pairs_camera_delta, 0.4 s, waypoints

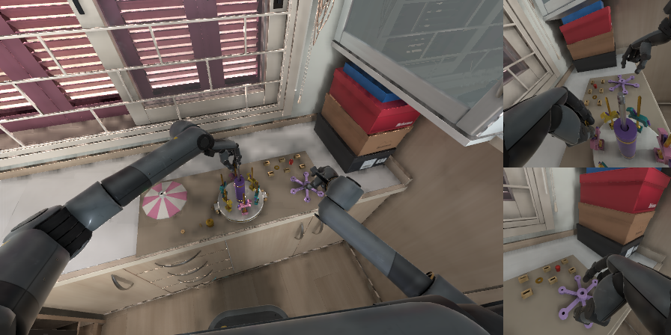R 222 51 757, -41 30 86, 65 -56 51, 30, tips 17 14 124, 26 78 125, 6 44 75, -13 40 66. L -64 -5 742, 22 75 62, -67 58 -47, 0, tips 17 -38 123, 24 -55 125, 6 -52 125, -13 -40 67. Base. Camera 730, 0 -63 -78

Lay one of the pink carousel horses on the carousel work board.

R: position x=+0 y=+0 z=+0 grip=+1 thumb thumb_x=+0 thumb_y=+0 thumb_z=+0 index index_x=+0 index_y=-1 index_z=+0 middle middle_x=+0 middle_y=+0 middle_z=+0 ring ring_x=+0 ring_y=+1 ring_z=-1 | L: position x=+0 y=-7 z=-8 rotation rx=+0.2 ry=-0.2 rz=-0.1 thumb thumb_x=+0 thumb_y=-2 thumb_z=+0 index index_x=+0 index_y=+3 index_z=+0 middle middle_x=+0 middle_y=+2 middle_z=-1 ring ring_x=+0 ring_y=+0 ring_z=-2 | base forward=+0 left=+0 turn_left=+0.0
